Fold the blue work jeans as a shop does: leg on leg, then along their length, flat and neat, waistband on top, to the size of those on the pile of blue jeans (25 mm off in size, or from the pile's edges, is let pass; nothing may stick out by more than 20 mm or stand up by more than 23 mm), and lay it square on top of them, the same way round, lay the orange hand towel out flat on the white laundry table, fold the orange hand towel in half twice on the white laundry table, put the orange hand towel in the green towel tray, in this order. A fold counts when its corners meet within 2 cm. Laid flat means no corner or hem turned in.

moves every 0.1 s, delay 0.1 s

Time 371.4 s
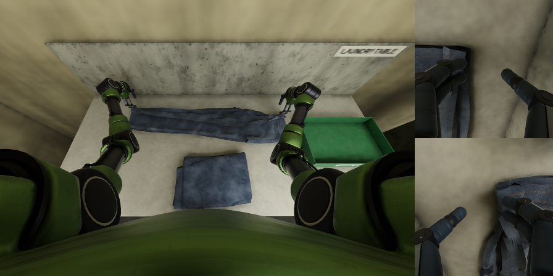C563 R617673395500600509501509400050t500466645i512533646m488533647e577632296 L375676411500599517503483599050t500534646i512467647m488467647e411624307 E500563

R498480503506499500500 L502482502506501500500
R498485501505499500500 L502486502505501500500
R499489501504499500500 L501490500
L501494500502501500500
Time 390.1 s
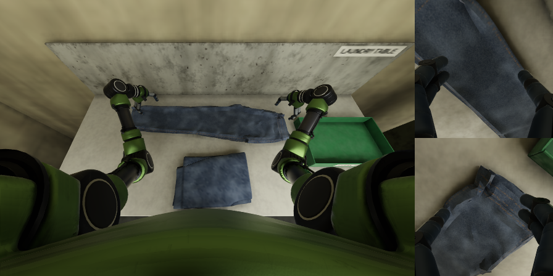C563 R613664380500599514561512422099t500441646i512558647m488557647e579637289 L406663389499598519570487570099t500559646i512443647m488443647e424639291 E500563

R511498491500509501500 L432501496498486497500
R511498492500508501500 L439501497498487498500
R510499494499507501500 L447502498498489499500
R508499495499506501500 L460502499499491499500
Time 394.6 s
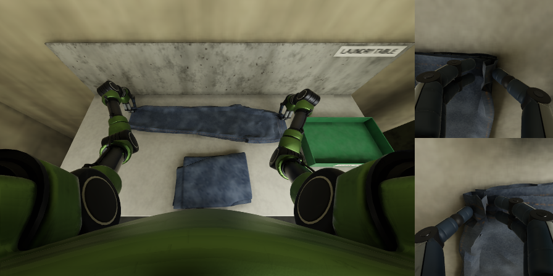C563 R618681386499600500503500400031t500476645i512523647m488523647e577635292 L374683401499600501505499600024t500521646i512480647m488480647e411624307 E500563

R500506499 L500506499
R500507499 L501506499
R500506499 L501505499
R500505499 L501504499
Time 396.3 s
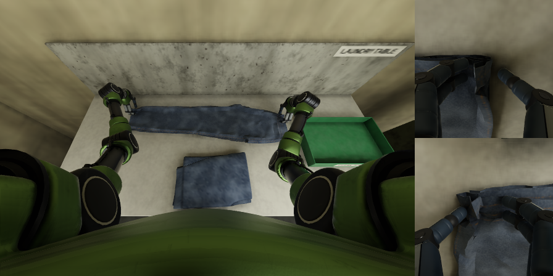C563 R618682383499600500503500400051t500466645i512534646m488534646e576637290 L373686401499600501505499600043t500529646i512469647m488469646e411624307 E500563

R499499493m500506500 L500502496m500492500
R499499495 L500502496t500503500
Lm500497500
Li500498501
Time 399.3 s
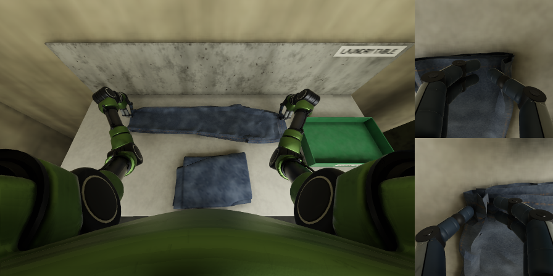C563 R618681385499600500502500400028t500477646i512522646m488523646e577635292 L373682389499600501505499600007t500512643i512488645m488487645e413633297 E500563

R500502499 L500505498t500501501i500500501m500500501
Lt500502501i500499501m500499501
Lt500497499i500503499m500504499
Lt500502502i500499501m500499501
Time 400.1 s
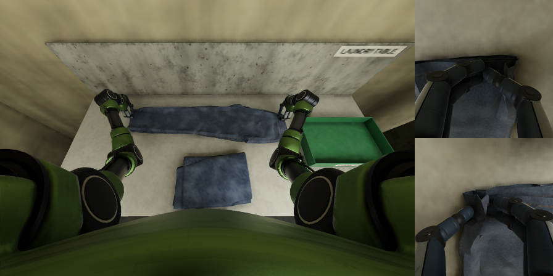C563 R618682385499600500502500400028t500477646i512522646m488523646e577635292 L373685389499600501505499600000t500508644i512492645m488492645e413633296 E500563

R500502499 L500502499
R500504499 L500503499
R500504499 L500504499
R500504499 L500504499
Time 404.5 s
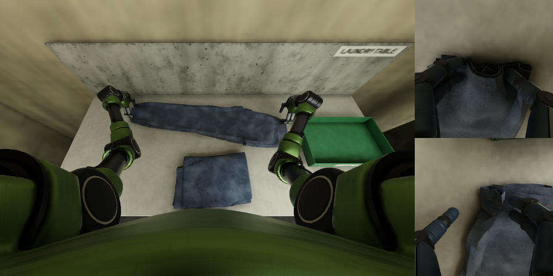C563 R618678381499600500502500400071t500455646i512542646m488543646e576638288 L374686396499600501505499600063t500541646i512461647m488462646e412628302 E500563

R500483499i500502500 L500501491t500509499i500490499m500488500
R500487499 L500501491t500516499i500483499m500480499
R500491499 L500502491t500510499i500490499m500486499
L500502491t500517499i500484499m500479498
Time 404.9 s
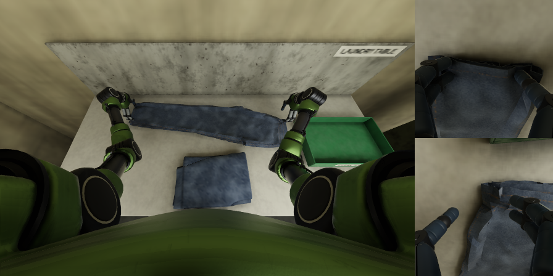C563 R618673380499600500502500400072t500455646i512543646m488544646e576637289 L374686394499600501505499600093t500556645i512445646m488447646e412630300 E500563

Lt500519498i500482499m500477497
Lt500517497i500483498m500479496
Lt500511498
Lt500500501i500499500m500498500
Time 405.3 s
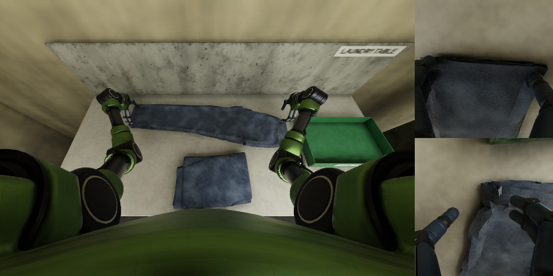C563 R618672380499600500502500400072t500455646i512544646m488544646e576637289 L374687392499600500505500600126t500575643i512426644m488424644e413631299 E500563

Lt500487504i500510503m500512504
Lt500477506i500518505m500520506
Lt500471505i500523505m500525506
Lt500477503i500518504m500520504
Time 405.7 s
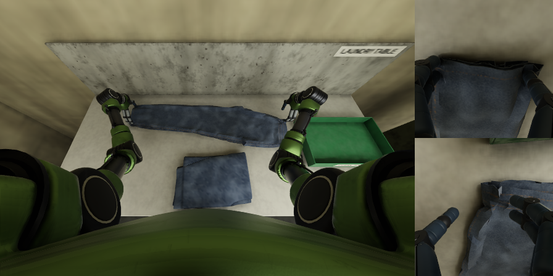C563 R618672380499600500502500400072t500455646i512544646m488544646e576637289 L374686392499600501505499600111t500562647i512435647m488433647e413631299 E500563

Lt500489500i500510501m500512501
Lt500499499i500503499m500505500
Lt500504498i500499498m500501499
Lm500501499
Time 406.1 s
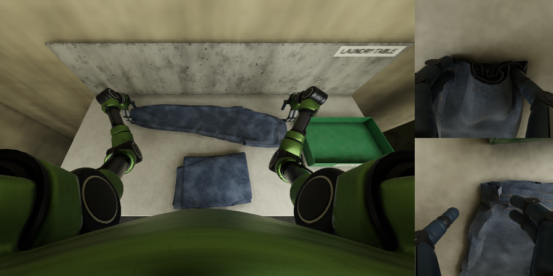C563 R618672381499600500502500400072t500455646i512544646m488544646e576637290 L374686392499600500505500600084t500548648i512448649m488446649e413631299 E500563

hold
Li500500499
R499498499 L500500498t500502499i500500499m500501499
R497496498501498499500 L500497498501500500500i500499499
R495492498503495499500 L499493498
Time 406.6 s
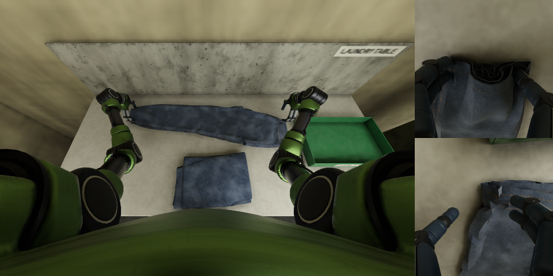C563 R618672380499600500502500400072t500455646i512544646m488544646e576637289 L374686392499600500505500600088t500551647i512447647m488445647e413631299 E500563

R492487497505492499500 L499487498502501500500i500500499m500501500
R490482496507489499500 L500482498
R486478494509486499500 L501477498502502500500i500501500
R482476493509484499500 L503474499503503500500m500501500
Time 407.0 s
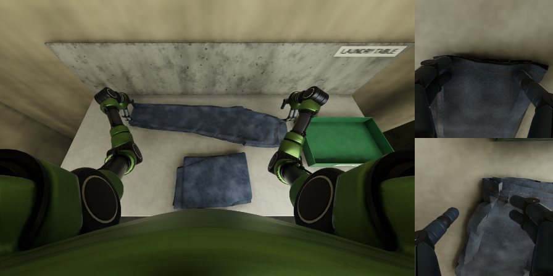C563 R616669380501600504509504401072t500455646i512544646m488544646e575638287 L374683391499600502505498600089t500553646i512447646m488446647e413632298 E500563

R473479492508482499500 L509473499504508500500t500510500i500492501m500492500
R501501499499501500500 L500501499500500500500t500514500i500487500m500488500
hold
hold
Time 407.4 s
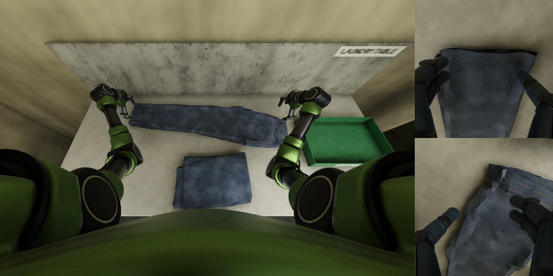C563 R610663379501599512524512404072t500455646i512544646m488544646e573641284 L375676392499600505510495599102t500560646i512441647m488440647e413633297 E500563

R505503501
hold
Rt500498500i500502500m500502500
R499498499501499500500 L501495498501501500500
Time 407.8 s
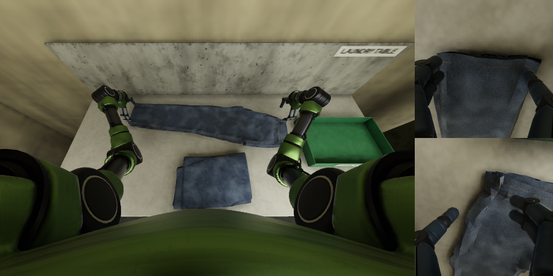C563 R614666379501600508517508402072t500455646i512544646m488544646e574640285 L374680391499600503507497600115t500566646i512435647m488435647e413632297 E500563

R497498500502497500500t500498500i500503500m500502500 L502490498502504500500
R493498502503494500500t500496500i500505500m500504500 L503483498503507500500
R490497503504491500500t500498500i500503500m500502500 L506476497504510501500
R486496505504489499500t500495500i500505500m500506500 L515473492505512501500
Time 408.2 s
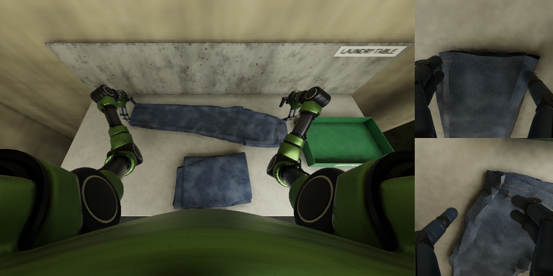C563 R613665380501599510520510402077t500453646i512546646m488546646e574640285 L374677391499600505510495599115t500566646i512435647m488435647e413633297 E500563

R483495507504487499500t500497500i500502500m500503500 L528474486505515501500
R481496509503486498500t500495500i500504500m500505500 L541481480505517502500
R481498510502486498500t500497500m500502500 L551487477505518503500
R481499511502485498500t500497500i500504500m500503500 L557491474505518503500
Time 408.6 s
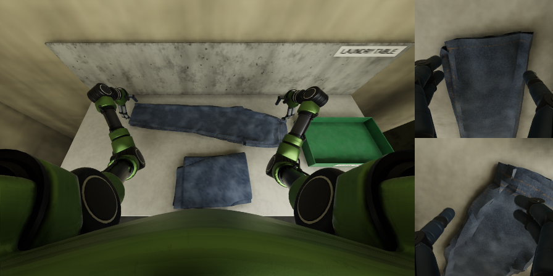C563 R608664382500599514533513406085t500448646i512550647m488551647e573640285 L381669388498599511525490596115t500566646i512435647m488435647e416636292 E500563

R480499512502485498500t500498500m500503500 L560491473505518503500
R479498512502485498500t500498500 L561491473505518503500
R478498512502486497500t500497500i500502500m500503500 L560491474505518503500
R479497512502486497500i500502500 L560492474505518503500
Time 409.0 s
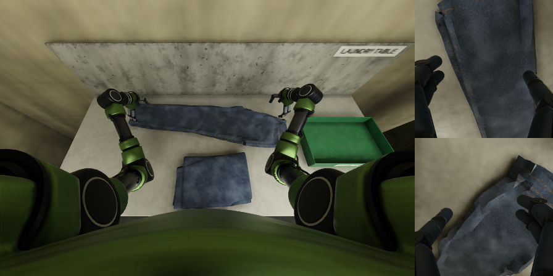C563 R601664386500599516548514414091t500445646i512554647m488554647e572639288 L400667380497598517545486588115t500566646i512435647m488435647e425644282 E500563

R478497512502486498500t500498500i500503500m500502500 L560492474505518503500
R479497512502486498500 L559493473505518503500
R479498512502486498500t500498500i500502500m500502500 L559493473505518503500
R479498512502486498500 L559494473505518503500
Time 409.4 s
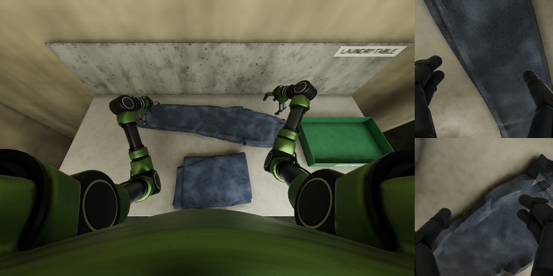C563 R594663391501598518562514423096t500443646i512556647m488556647e571638291 L419664372497597524562483576115t500566646i512435647m488435647e433648272 E500563

R478499513502486497500t500497500i500502500m500503500 L559494474505518503500
R477500512501486497500m500502500 L559495474505518503500
R475501512502486497500i500503500m500502500 L560496474504518503500
R474502512502486497500i500502500 L559499475503518504500
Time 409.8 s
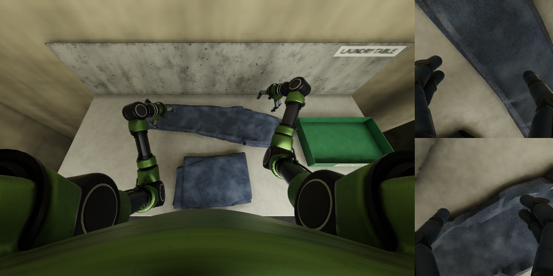C563 R587663395501598520574513434101t500440646i512558647m488558647e570636294 L438662364498595530577482561115t500566646i512435647m488435647e438651262 E500563

R472503511502486497500t500498500i500502500m500502500 L559501476502518505500
R470505511501486497500 L560504477502518505500
R469505511501486497500t500498500i500502500m500503500 L561506477502517505500
R469506512502486497500m500502500 L562507477502517505500
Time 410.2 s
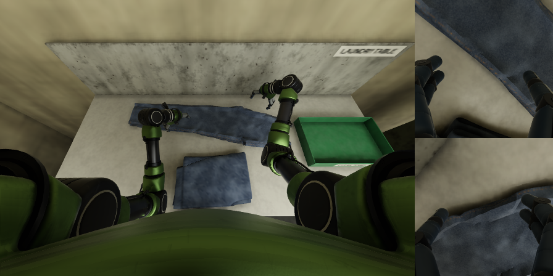C563 R578664400501598522584511446104t500439646i512560647m488560647e567635297 L457662356499594533589485544115t500566646i512435647m488435647e440652255 E500563

R468506513502486497500t500498500i500502500m500502500 L562507478501517506500
R469507512502486497500i500502500 L561507478501517506500
R469507512502486497500t500498500i500502500m500502500 L560507478501517506500
R470506512502486496500 L560507477502517505500
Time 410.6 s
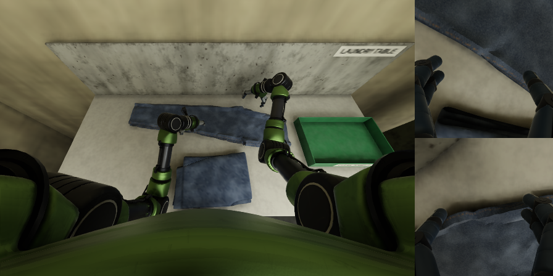C563 R568667404501597523591509460108t500437646i512562647m488562647e564633301 L477665349499594535596491526115t500566646i512435647m488435647e442652252 E500563

R469505511502486496500t500498500i500502500m500502500 L560507477502517505500
R469504511502487496500 L560507477502517505500
R469504511502487497500t500498500i500502500m500502500 L560506478501517505500
R472504511502488497500 L556506479501516505500
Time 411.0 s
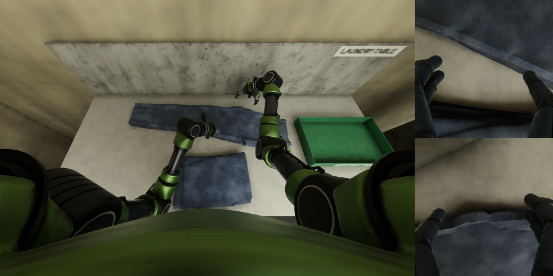C563 R558669408501597525597505475112t500435646i512564647m488564647e561630304 L497667342499593537600498507115t500566646i512435647m488435647e443652252 E500563

R476505509501489498500 L550505481501514504500
R481504507501491498500 L540504485501511503500
R486503504501493498500 L530503489500509502500
R491501502 L519502493500506501500
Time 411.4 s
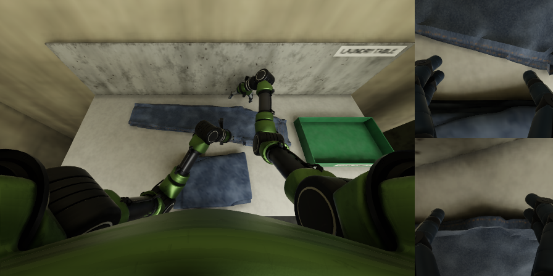C563 R550671412501596527599503488115t500433646i512565647m488565647e558628308 L514669336500592538600504491115t500566646i512435647m488435647e447651256 E500563

R495500500
R498499500500499500500
hold
L500499499
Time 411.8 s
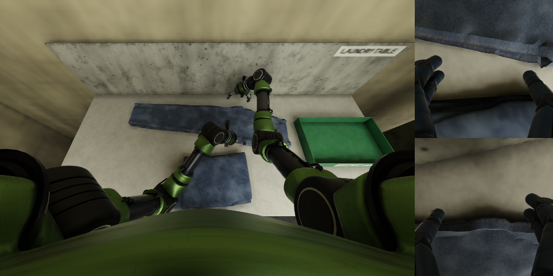C563 R548672412501596527600501492115t500433646i512565647m488565647e557627309 L519670335501592538599505486115t500566646i512435647m488435647e449651257 E500563

hold
R499500498 L500501500499500500500
R499502498499499500500 L500505502496500500500
R499506498498498500500 L499511505493500500500
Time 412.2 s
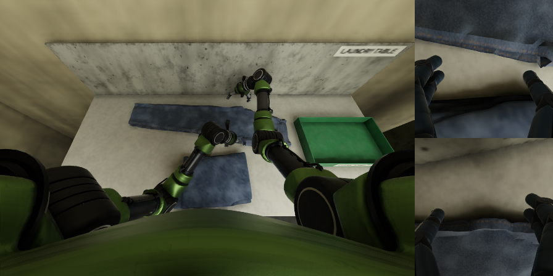C563 R548672412501596527600502492115t500433646i512565647m488565647e557627309 L519670335501593538599505486115t500566646i512435647m488435647e449651257 E500563

R499510497497497499500 L499518508488501500500
R499514496496496499500 L498524509484501501500
R498516495496496499500 L498527510482501501500
R498517496496496499500 L499526509482501500500
